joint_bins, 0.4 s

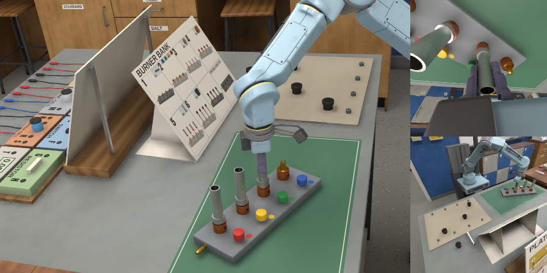R joints -3 44 44 92 -53 68 20, 535 277 110, 0 0 -100, 33 -94 0, 21. Torso joints 517. Base. Camera 261 1320 860, 31 -80 -52, -95 -30 -11

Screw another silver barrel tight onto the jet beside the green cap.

121 125 115 126 140 124 181 43 128 128 128 128
